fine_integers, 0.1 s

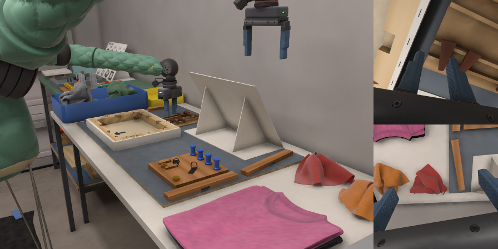R 704 -458 409, 0 0 -100, 0 100 0, 110. L 875 215 74, -1 0 -100, 100 6 -1, 32. Base. Camera -107 -1094 530, 61 74 -30, 76 -64 -4
70413,-45838,40861,1,-31392,-29,11000,87478,21473,7406,-21491,-22818,139,3207,0,0,0

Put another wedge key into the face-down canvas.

70399,-45831,40881,2,-31397,-32,11000,88869,21750,6923,-21455,-22979,50,3207,-1,1,-2
